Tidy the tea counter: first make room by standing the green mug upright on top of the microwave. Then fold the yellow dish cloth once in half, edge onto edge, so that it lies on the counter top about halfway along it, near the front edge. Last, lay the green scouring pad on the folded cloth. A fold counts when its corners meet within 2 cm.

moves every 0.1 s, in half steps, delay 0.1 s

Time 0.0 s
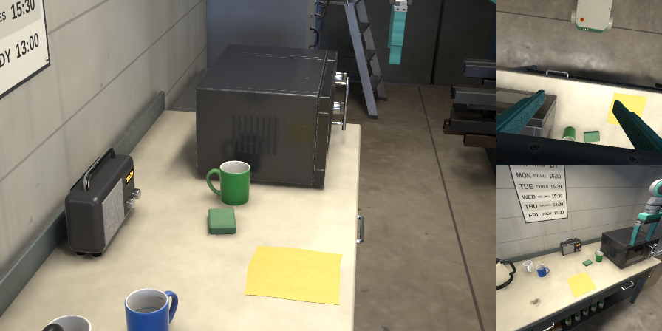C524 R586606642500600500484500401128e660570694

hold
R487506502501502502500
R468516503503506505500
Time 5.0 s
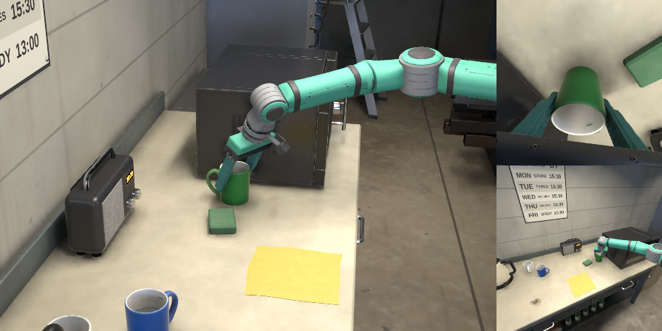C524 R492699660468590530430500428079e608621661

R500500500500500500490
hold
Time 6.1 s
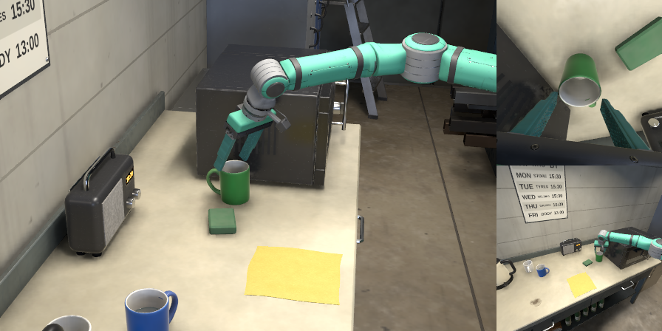C524 R492681660468590530431500428081e608612662

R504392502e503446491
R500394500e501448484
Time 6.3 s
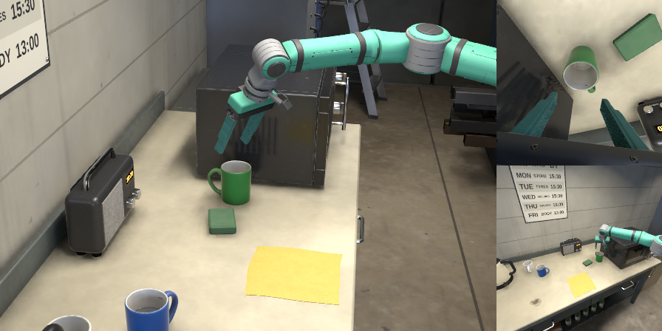C524 R493669661468590530430499428074e609606661

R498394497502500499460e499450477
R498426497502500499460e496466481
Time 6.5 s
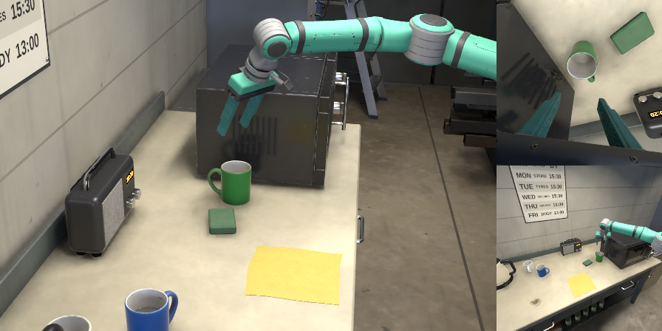C524 R492658661468590530431500428069e610601660

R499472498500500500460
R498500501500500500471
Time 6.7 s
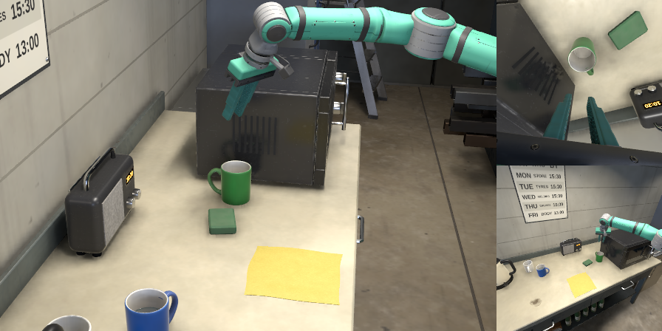C524 R492651660468590530431500428026e609596658

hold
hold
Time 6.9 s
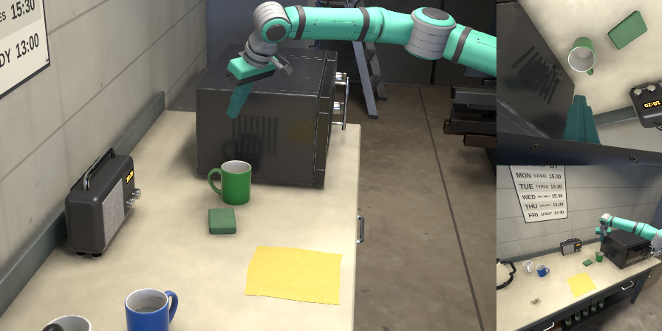C524 R492651660468590530431500428000e609596658

R501500502500500500540
R501498502500500500540
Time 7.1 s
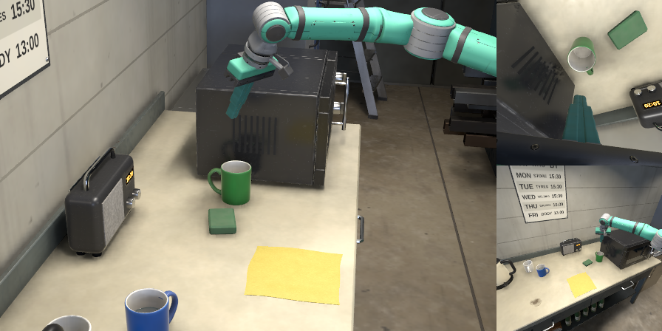C524 R492651660468590530431500428000e609596658

R501498502500500500540
R500500500500500500540
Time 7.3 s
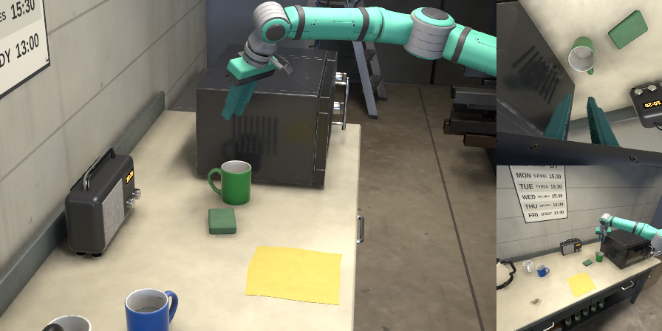C524 R492651660468590530431500428040e609596658

R500500500500500500540
R500500500500500500540
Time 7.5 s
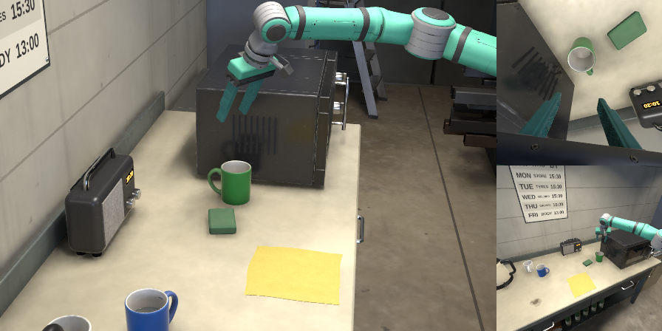C524 R492651659468590530431500428080e609596658

R501500502500500500532
R499500503
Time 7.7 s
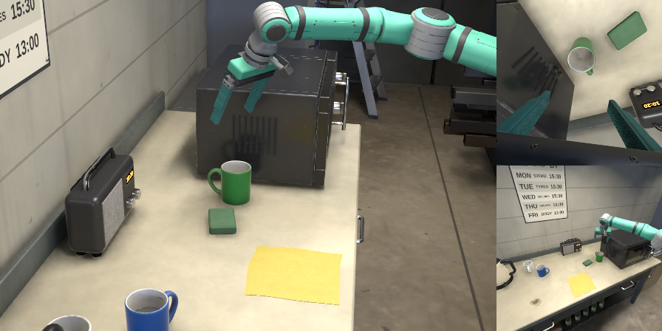C524 R492651659468590530431500428112e609596658

hold
hold
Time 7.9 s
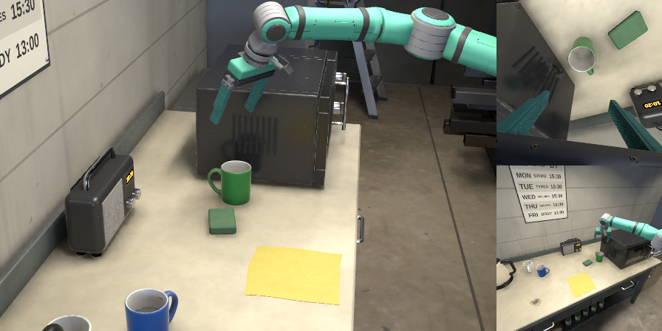C524 R492651660468590530431500428112e609596658

hold
hold
hold
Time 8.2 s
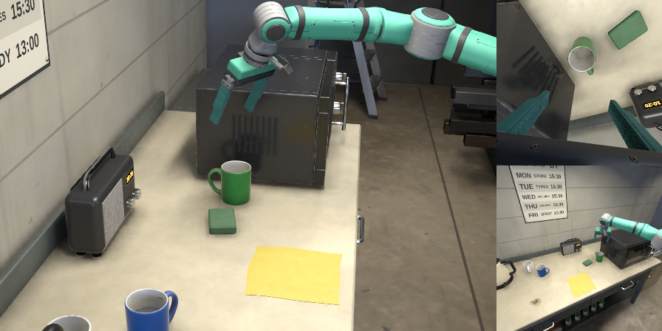C524 R492651660468590530431500428112e609596658

hold
R502498496
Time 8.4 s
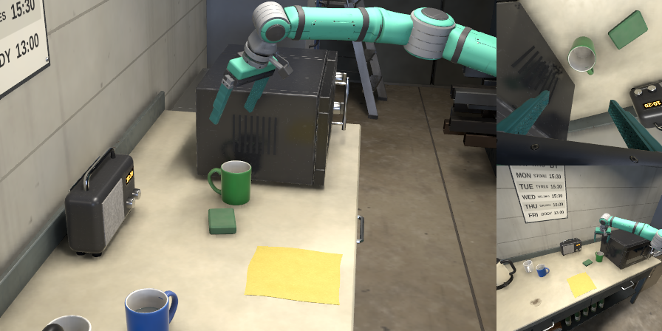C524 R492651660468590530431500428112e609596658

R503498498
hold
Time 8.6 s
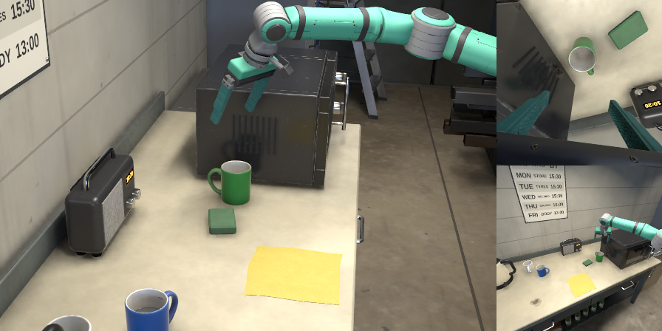C524 R493651660468590530431500428112e609596658

R499500498
R497504495500500500500
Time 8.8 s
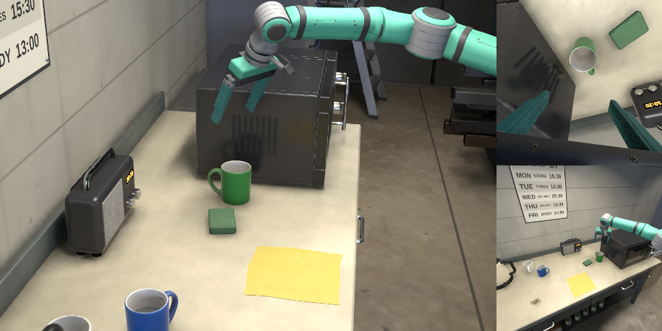C524 R493651660468590530431500428112e610596658

R498524497
R500548500
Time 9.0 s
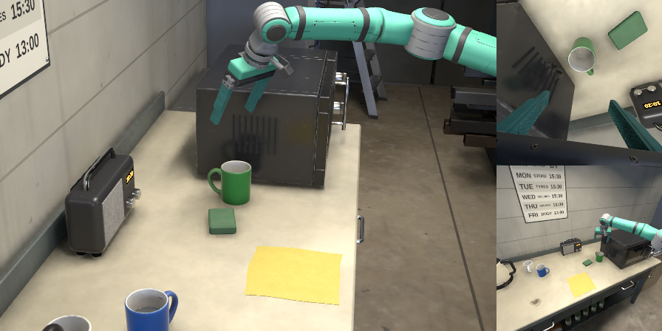C524 R492652660468590530431500428112e609597658

R502570503
R501582502e501536516
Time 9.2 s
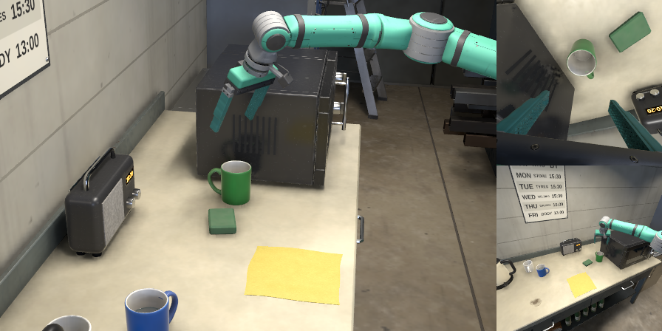C524 R492658660469590530431500428112e609599659

R502588503e502538513
R502588503500500500497e501542512
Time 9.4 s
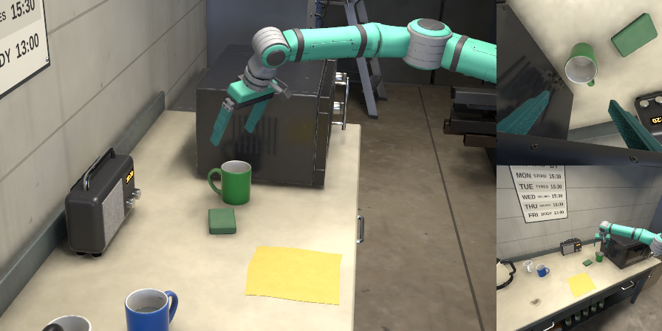C524 R492668660468590530431500428112e609603660

R502588503e498546508
R504586499e499546506
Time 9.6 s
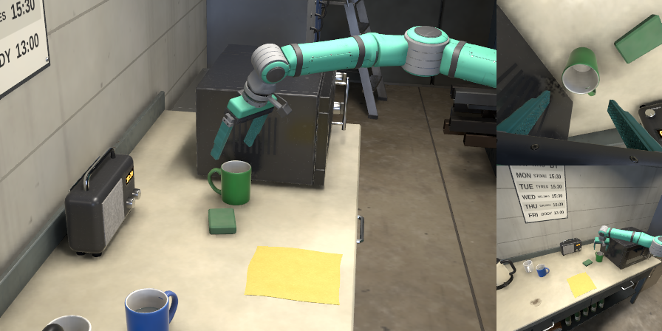C524 R493680660469590530431500428109e609611662

R501586502e499544503
R501584504500500500497e497544499
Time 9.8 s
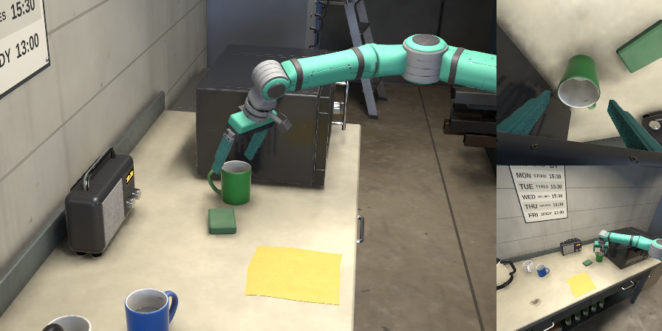C524 R493687660469590530431500428109e609613662

R502568503e499536498
R502546503
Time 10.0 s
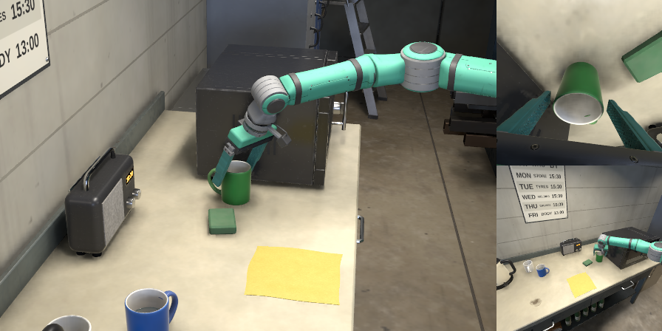C524 R493696660469590530431500428106e608618662

R501524502
hold
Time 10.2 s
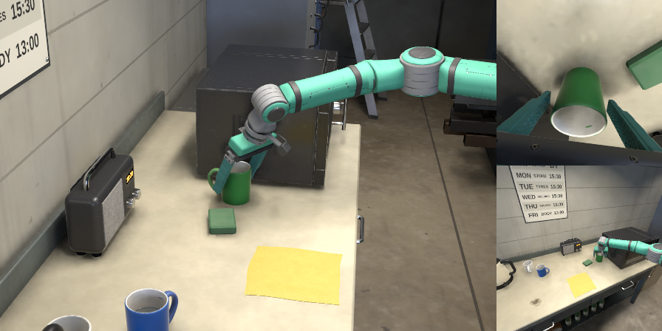C524 R493700661469590530431500428106e608621662

hold
R498498497
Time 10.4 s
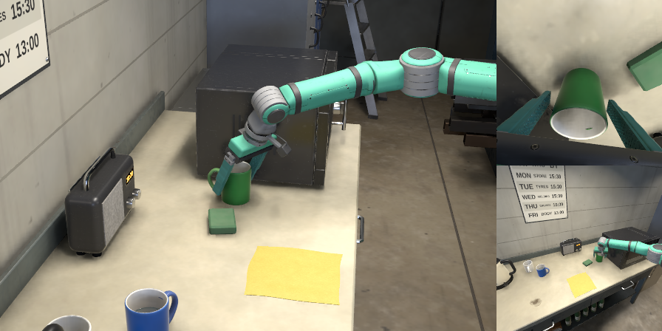C524 R493701661469590530431500428106e608622662

hold
R501500497500500500460
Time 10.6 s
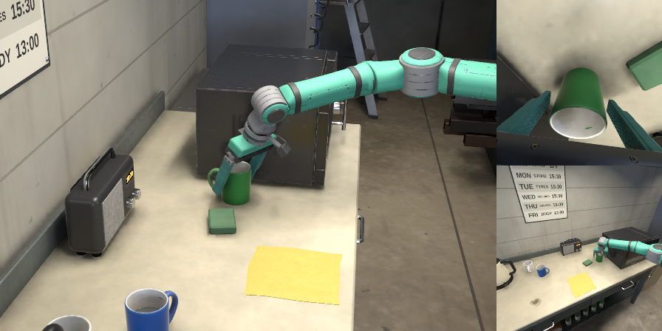C524 R493701660469590530431500428106e608622662

R501500502500500500460
R502498503500500500460
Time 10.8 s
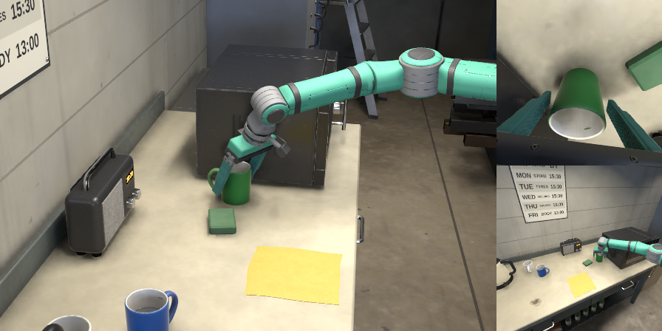C524 R493701661469590530431500428089e608622662

R500500500500500500460
R498500497500500500490
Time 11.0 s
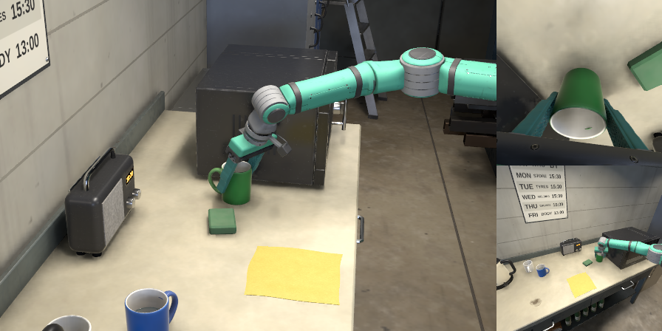C524 R493701661469590530431500428079e609622662

R498500497500500500490
R499500498500500500490
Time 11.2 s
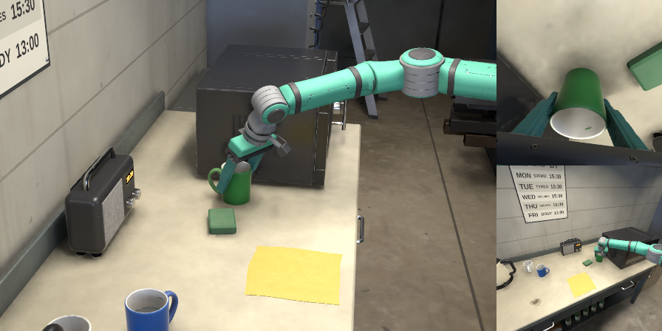C524 R493701661469590531431500428079e608622662

hold
hold
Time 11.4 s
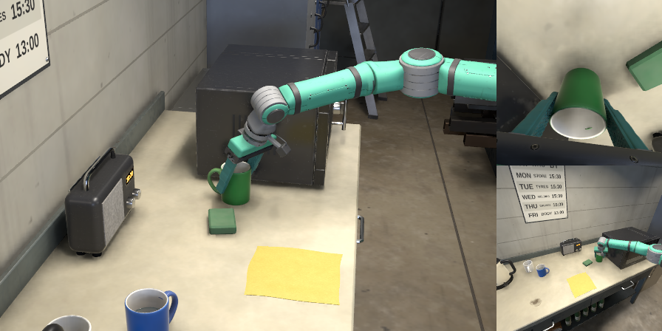C524 R493701661469590531431500428079e608622661

hold
hold
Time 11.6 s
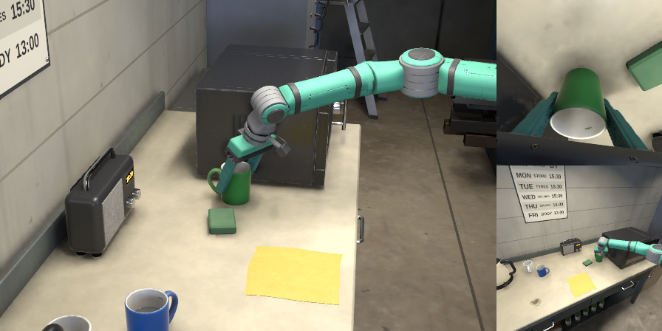C524 R493701661469590531431500428079e608622661

R503478501
R502452499
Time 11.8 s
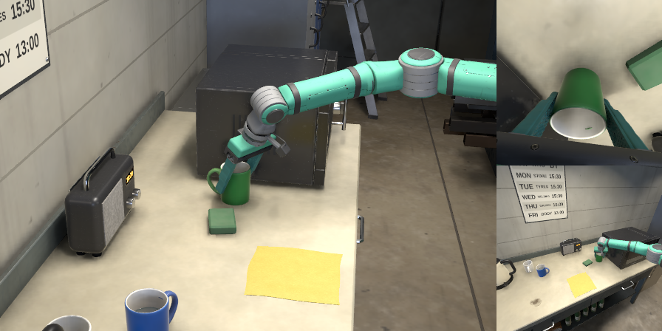C524 R493700660469590530431501428079e608622661

R499422503
R501402504e506444505
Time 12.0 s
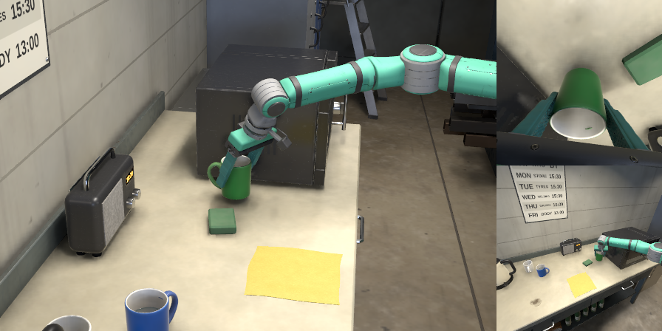C524 R493694660469590530431501428079e608619662

R501392504e507438503
R501392502e505442497
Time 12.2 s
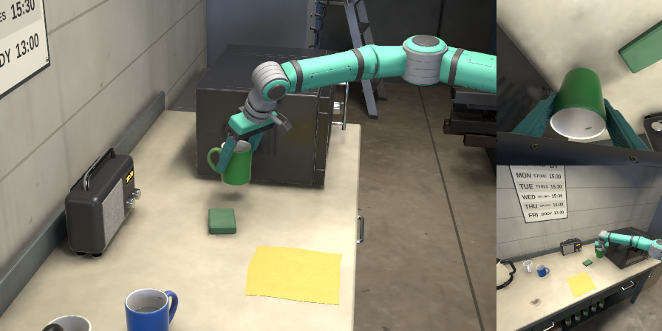C524 R493683661469590531431500428079e609614662

R500392500e503446493
R499390498e502446489
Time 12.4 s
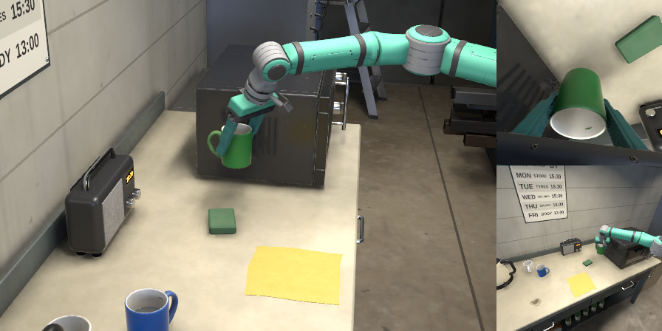C524 R493671661469590530431500428079e609608662

R498392497e501446484
R498392497e501446480
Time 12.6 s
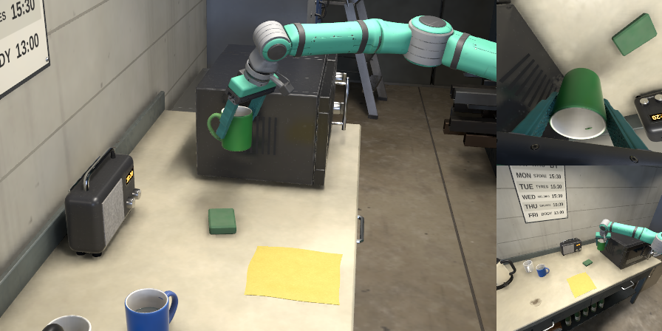C524 R493659661469590530431500428079e610602661

R502394499e500448476
R501392502e499450474
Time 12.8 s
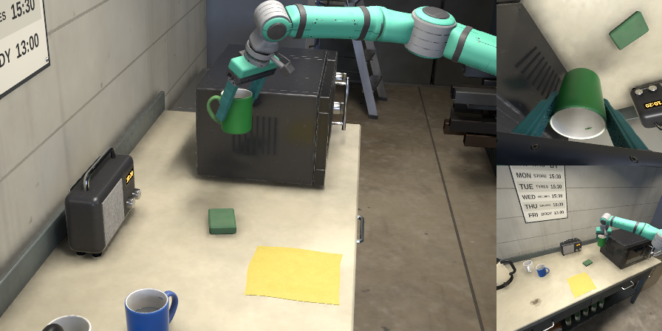C524 R493645661469590530431500428079e610593657

R507394510e505452479
R520400525e515452497
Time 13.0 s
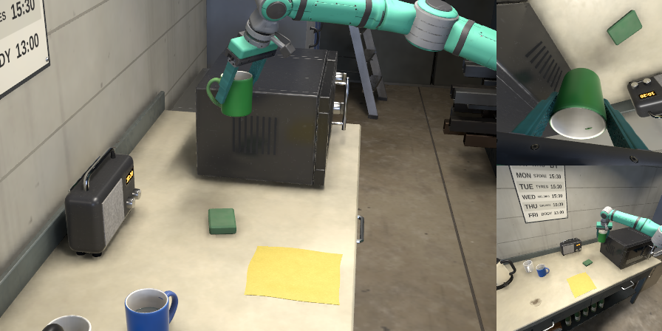C524 R493636661469590530431500428079e609590655

R536418546e532458529
R548442562e543466553
